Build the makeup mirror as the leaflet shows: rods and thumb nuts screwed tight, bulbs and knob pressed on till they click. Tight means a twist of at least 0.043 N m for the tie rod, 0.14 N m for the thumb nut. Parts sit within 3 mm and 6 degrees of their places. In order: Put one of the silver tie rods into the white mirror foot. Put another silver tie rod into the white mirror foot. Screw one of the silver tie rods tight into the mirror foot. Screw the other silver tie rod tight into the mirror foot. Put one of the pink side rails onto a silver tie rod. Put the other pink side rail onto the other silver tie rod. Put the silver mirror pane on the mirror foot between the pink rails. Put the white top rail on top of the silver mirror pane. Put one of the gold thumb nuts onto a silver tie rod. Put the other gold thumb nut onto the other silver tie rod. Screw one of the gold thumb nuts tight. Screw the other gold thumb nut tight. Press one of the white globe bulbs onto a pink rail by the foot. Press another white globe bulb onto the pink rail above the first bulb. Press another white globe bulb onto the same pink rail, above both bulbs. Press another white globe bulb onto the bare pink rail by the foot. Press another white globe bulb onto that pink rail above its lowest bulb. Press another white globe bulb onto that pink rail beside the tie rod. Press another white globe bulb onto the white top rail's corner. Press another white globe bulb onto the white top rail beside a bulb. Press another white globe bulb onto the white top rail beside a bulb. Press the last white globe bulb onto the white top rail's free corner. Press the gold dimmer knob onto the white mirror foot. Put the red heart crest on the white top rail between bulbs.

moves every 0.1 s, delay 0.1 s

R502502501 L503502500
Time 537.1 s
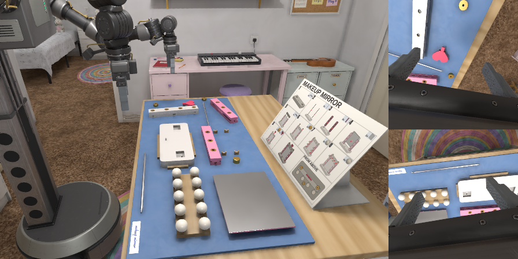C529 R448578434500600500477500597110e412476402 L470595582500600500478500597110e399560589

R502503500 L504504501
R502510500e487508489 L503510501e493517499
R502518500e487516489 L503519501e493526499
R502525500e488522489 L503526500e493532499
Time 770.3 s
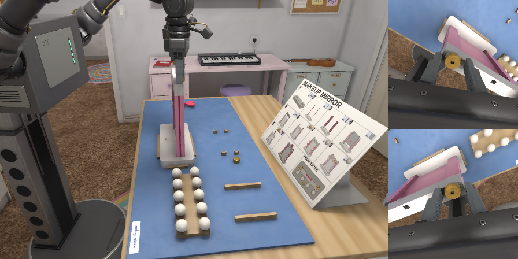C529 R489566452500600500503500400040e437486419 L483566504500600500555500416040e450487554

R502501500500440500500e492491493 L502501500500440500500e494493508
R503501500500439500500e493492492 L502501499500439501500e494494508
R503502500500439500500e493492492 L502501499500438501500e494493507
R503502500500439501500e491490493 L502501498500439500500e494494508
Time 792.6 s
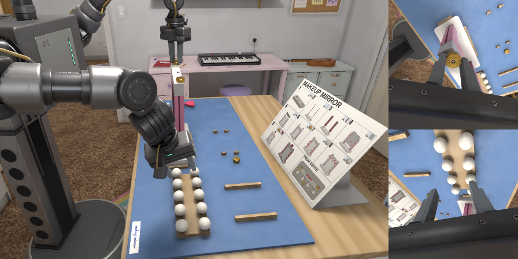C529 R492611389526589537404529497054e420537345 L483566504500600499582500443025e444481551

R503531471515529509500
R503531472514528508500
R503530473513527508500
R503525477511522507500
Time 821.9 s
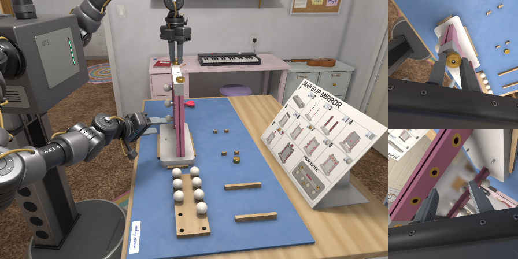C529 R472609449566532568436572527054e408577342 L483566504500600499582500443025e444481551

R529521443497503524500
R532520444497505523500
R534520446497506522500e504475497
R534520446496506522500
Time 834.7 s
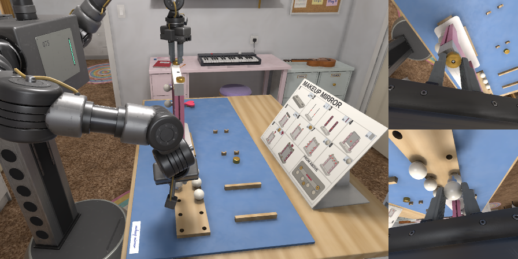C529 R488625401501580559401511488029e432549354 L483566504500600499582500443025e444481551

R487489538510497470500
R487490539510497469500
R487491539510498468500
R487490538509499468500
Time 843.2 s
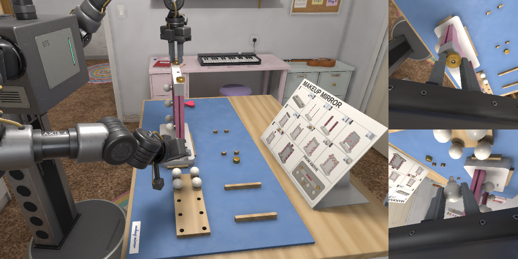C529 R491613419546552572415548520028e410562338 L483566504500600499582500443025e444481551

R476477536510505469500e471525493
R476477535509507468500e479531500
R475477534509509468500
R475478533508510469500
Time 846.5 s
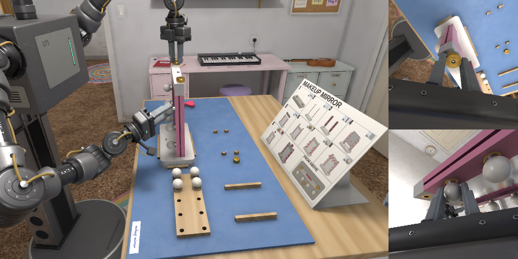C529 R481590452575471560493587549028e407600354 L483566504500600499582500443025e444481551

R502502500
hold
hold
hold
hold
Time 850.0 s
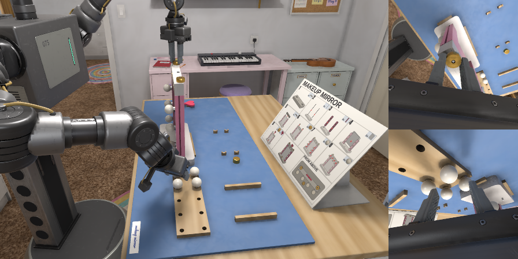C529 R487630412523582553408500539054e423558346 L483566504500600499582500443025e444481551

R503520499e492502495
R503523498
R502520497499501500460
R502514498499501500460
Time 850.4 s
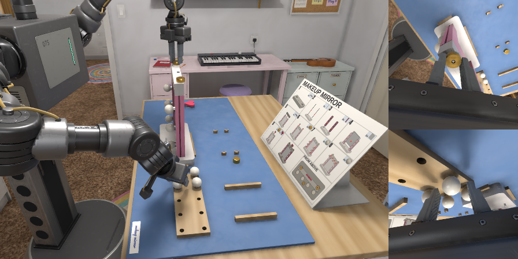C529 R488637412523582553408500539041e423560347 L483566504500600499582500443025e444481551

R502507499500500500466
R502505499
hold
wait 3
R502493498
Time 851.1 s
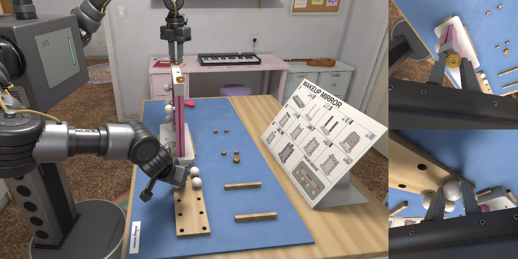C529 R488638412523581553408500540029e423561347 L483566504500600499582499443025e444481551

R502481498499500500500
R498469500497496496500
R490470503494491492500
R481484507491484487500
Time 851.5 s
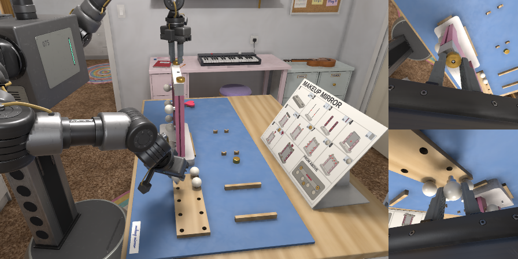C529 R487629412524582551407505536029e422558346 L483566504500600499582500443025e444481551

R475499514490479483500
R471505525493476482500e481497487
R470503534496474481500
R471499541499474481500
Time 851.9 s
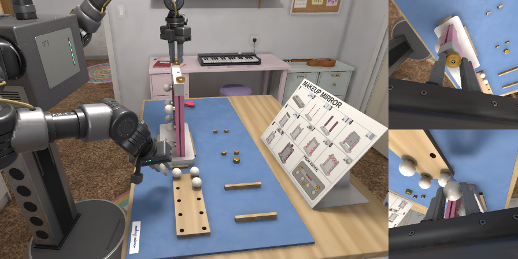C529 R475627419529582550405531506029e417555342 L483566504500600499582500443025e444481551

R471496547501474481500
R472491552504475480500
R473486556507477479500
R475480557509480479500
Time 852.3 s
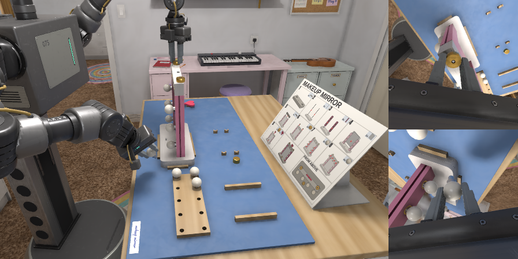C529 R463624439531571563422557475029e416559342 L483566504500600499582500443025e444481551

R477476556511482479500e502517505
R480471556513485480500
R483468556515487480500
R487464553517491481500
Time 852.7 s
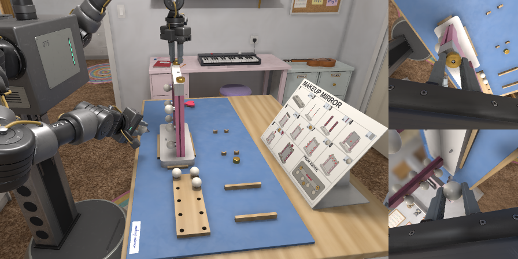C529 R453612462532551580449580469029e418567345 L483566504500600499582500443025e444481551

R490460550518494482500
R494456548520498483500
R498453548522501483500e507550534
R505451544524506485500e504560544
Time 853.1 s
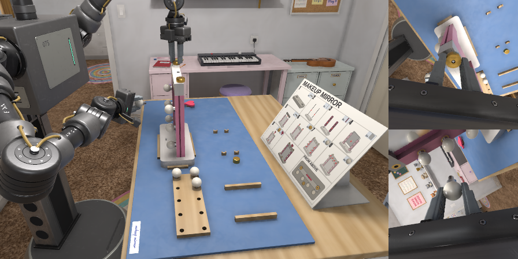C529 R448595483535520592474596489029e422581354 L483566504500600499582500443025e444481551

R512449539526512488500e498570557
R522456530526518492500
R529466523525522497500
R533482518522524503500
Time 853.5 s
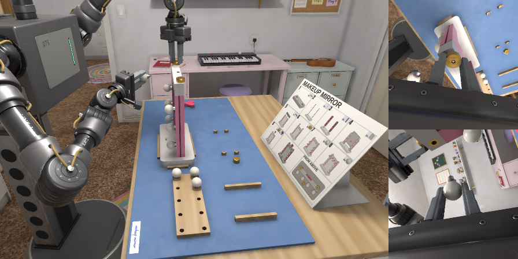C529 R453575498551482584490596526029e423605374 L483566504500600499582500443025e444481551

R532495515518524507500
R529503511511518507500
R526505507506510505500
R523504504503504503500
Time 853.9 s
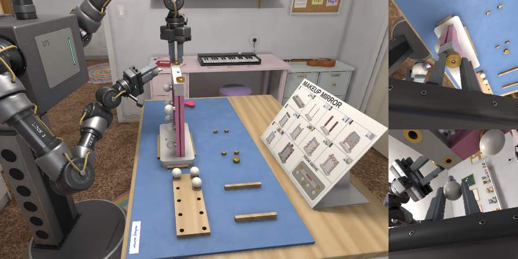C529 R465572503573471562494588548029e412628406 L483566504500600499582499443025e444481551

R519503502501502501500
R511502502
R505502501
hold
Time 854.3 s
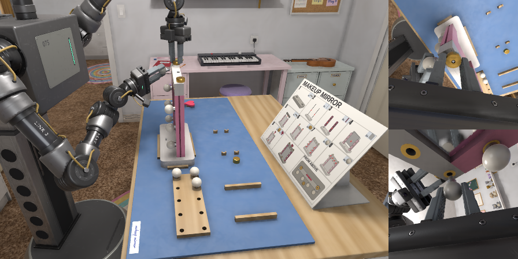C529 R470572504575471559495587550029e413628410 L483566504500600499582500443025e444481551

hold
R503502500
R505501500
R507501500
R508502500
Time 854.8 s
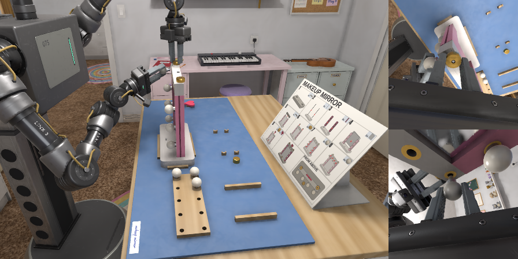C529 R471572504575471559495587550029e414627409 L483566504500600499582500443025e444481551

R508502501
R507501501
R507501501
R507502501e502499502
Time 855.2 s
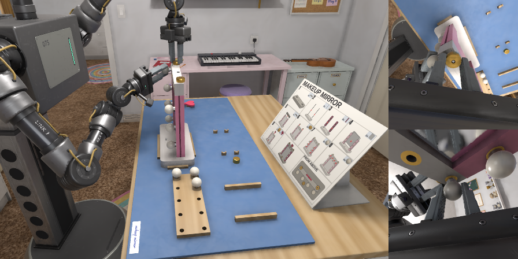C529 R473571504575471559494587550029e415626409 L483566504500600499582500443025e444481551

R506502501e502499502
R505502500e499502504
Re496504505
hold
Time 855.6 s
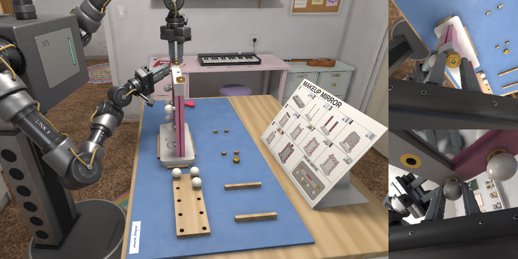C529 R474572504575471559494587549029e417625408 L483566504500600499582500443025e444481551

hold
R504502500500500500521
R503502501
hold
R500502500
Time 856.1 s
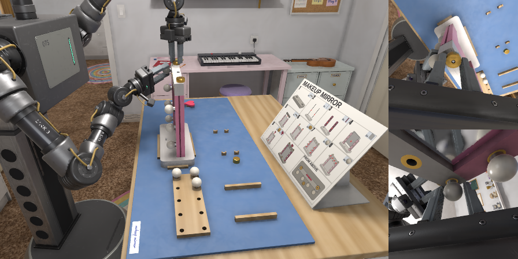C529 R475572504575471559494587550043e417625408 L483566504500600499582500443025e444481551

R491501499
R482501498
R478501497
R481501495500500500504
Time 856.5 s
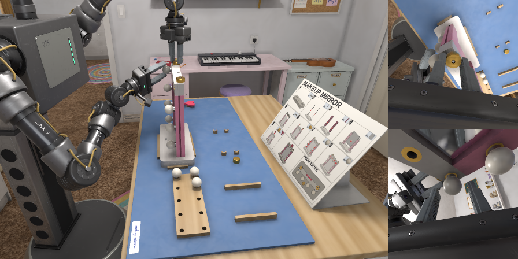C529 R471571504575471560494587549050e414627409 L483566504500600499582500443025e444481551

R490503487
R500507476
R506511462500500501500
R508513452500499502500e491489445
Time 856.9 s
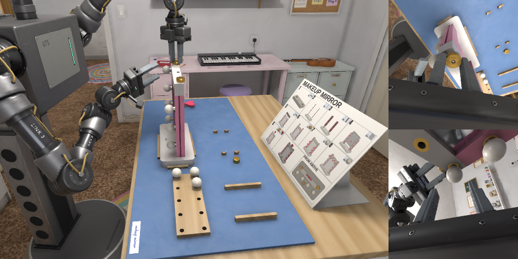C529 R465572498575471559494587549054e410629404 L483566504500600499582500443025e444481551

R509515445500499507500e492480435
R509515444500499512500e491472433
R509517444500498518500e492460430
R510520444500497522500e492444425
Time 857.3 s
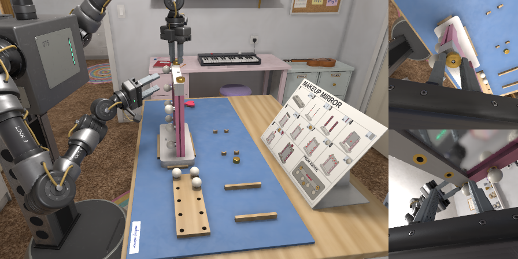C529 R468577477577478560486586549054e408619377 L483566504500600499582500443025e444481551

R510521443500497525500e491425423
R510522441500497528500e485410427
R510523442500498529500e478410440
R511526444500499530500
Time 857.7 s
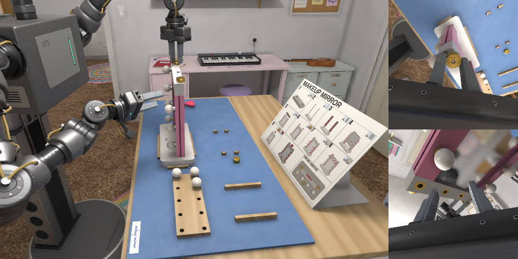C529 R471585453577505563456576548054e406589346 L483566504500600499582500443025e444481551

R518531450499501531500
R525537455498503532500
R531543462497506531500
R534546469497507530500
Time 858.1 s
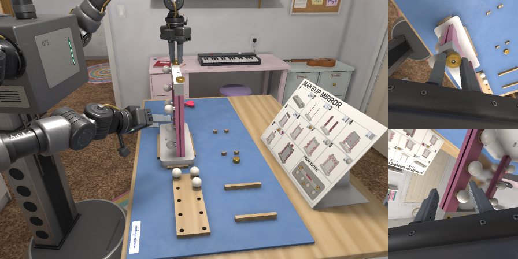C529 R478597432569537562429551548054e400565335 L483566504500600499582499443025e444481551

R537547474496508529500
R538546477496508528500
R537544479495508527500
R533541480496508525500e535490522
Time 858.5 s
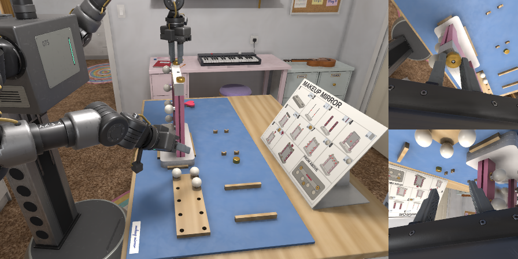C529 R492615421554565554419522555054e413562341 L483566504500600499582500443025e444481551

R527533483496507520500
R519524487497505514500
R510514493498502507500
R505507497499501503500
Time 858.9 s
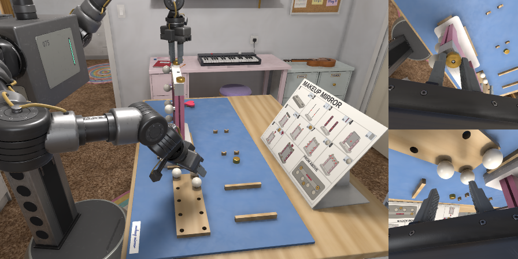C529 R502628414538580546421502562054e427560351 L483566504500600499582500443025e444481551

hold
hold
hold
R502511499500500500494
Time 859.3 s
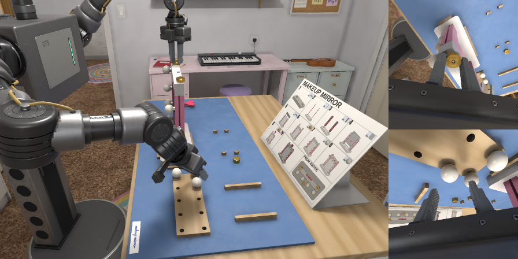C529 R503629413536582545422500562054e429560352 L483566504500600499582500443025e444481551

R502520499
R502524499
R503521499500500500460
R502515499
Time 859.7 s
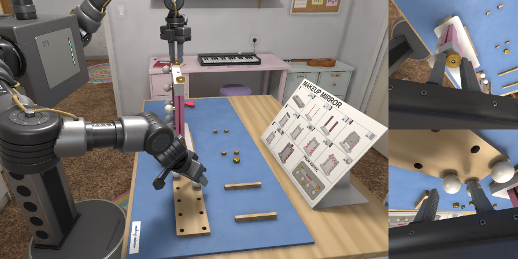C529 R503636413536582545422500562054e429564353 L483566504500600499582500443025e444481551

R502508500
R502504499500500500460
R502503499500500500465
hold
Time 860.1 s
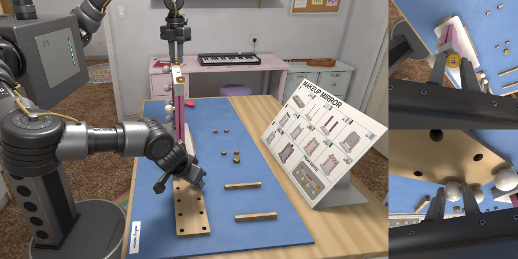C529 R503638413536582545422500562028e429566354 L483566504500600499582500443025e444481551

hold
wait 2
R502490500
R501477500
R497465501501499498500
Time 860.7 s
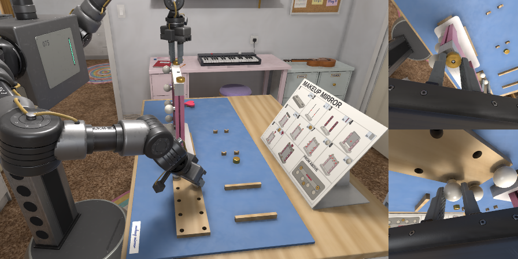C529 R503635413536582545422500562028e429565353 L483566504500600499582500443025e444481551

R491461502502499495500
R476464505504500488500e458488465
R462469509507500481500e440497458
R452472512509500478500e429505458
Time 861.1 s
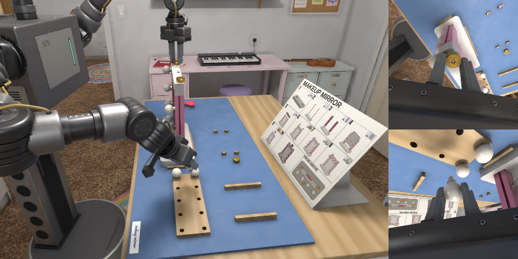C529 R496620414546575548422508562028e422559346 L483566504500600499582500443025e444481551

R451471513510500476500e428506465
R451471517510500475500e431506472
R455470523510500474500
R468470535509501473500
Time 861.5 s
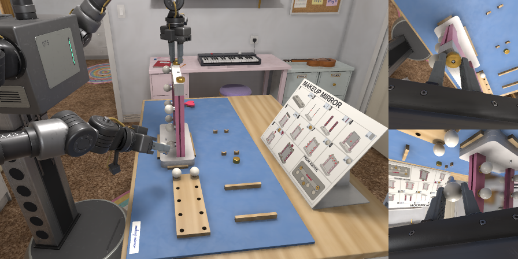C529 R475607420567549556428525565028e397562333 L483566504500600499582500443025e444481551

R482470546509502473500
R494471552508504474500
R499473552507506476500
R500479543506506481500e504589549
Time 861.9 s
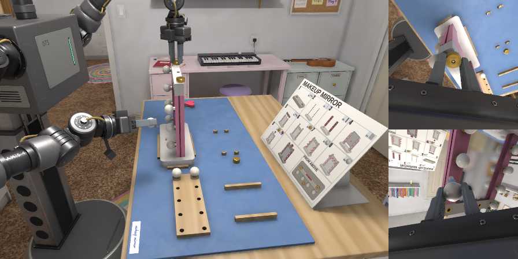C529 R467595440580515557442542570028e394578336 L483566504500600499582500443025e444481551

R500485533504505486500e483588553
R500488526503504488500e475577554
R500488526503504488500
R499483536505505484500
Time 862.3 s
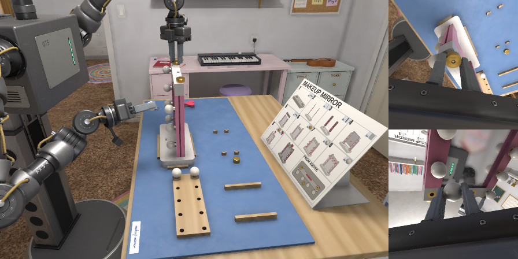C529 R466587453585495553456548576028e393610355 L483566504500600499582500443025e444481551

R498477547506506480500
R497474552506507478500
R497474552506507478500e489535586
R502479545505505481500e499518567
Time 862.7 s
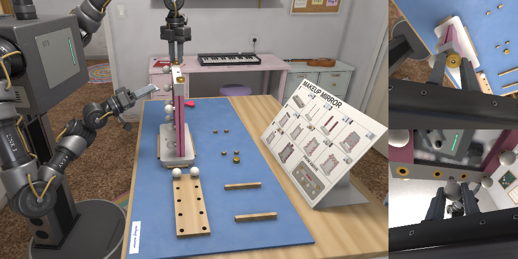C529 R464577472584467544477551583028e389633388 L483566504500600499582500443025e444481551

R508484537504503485500
R515492523502502491500
R520498511
R521502504
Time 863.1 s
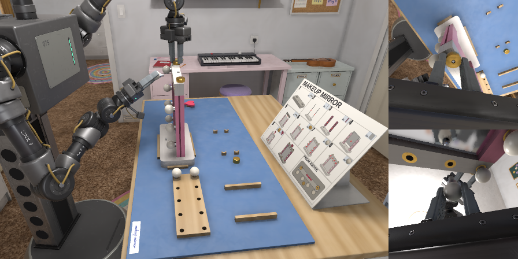C529 R468571485578450537491550586028e393637409 L483566504500600499582500443025e444481551

R518502502500499500500
R511502502
hold
R502502500
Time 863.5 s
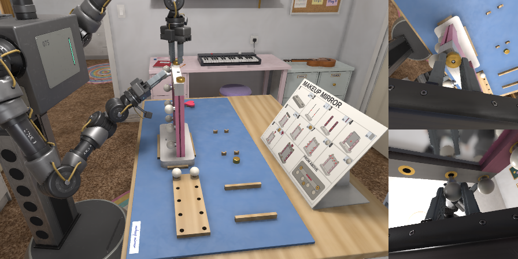C529 R473571486578450538490550586028e398635410 L483566504500600499582500443025e444481551

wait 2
R503502500
R504503500
R505503501
R505503501
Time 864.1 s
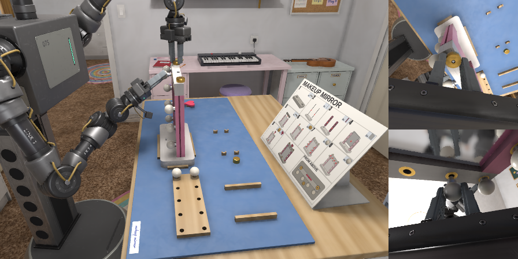C529 R474571486578450538490550586028e398635409 L483566504500600499582500443025e444481551

R506502501
R507502501
R507502501
R507503501
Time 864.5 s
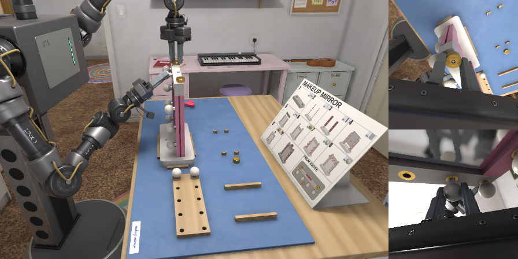C529 R476571486578450538490550586028e399635410 L483566504500600499582500443025e444481551

R506503501
hold
R502502500
hold
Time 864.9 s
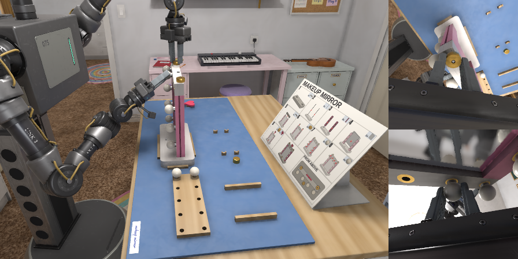C529 R477571486578450538490550586028e400634410 L483566504500600499582500443025e444481551

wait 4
R503502500500500500522
R502502500
hold
R501503500
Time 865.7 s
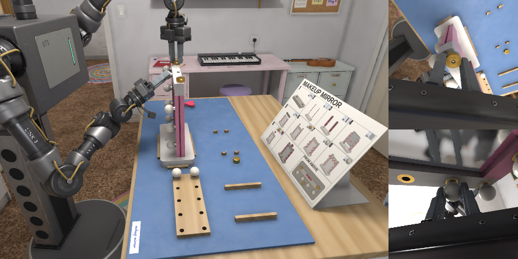C529 R477571486578450538490550586030e400635410 L483566504500600499582500443025e444481551

R499502500
R490502499
R482501498
R479502498
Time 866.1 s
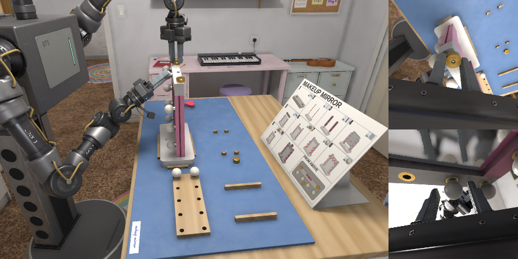C529 R475571486578450538490550586050e398635410 L483566504500600499582500443025e444481551

R481502497500500500504
R488509489
R494518478500500501500
R497531464500500506500
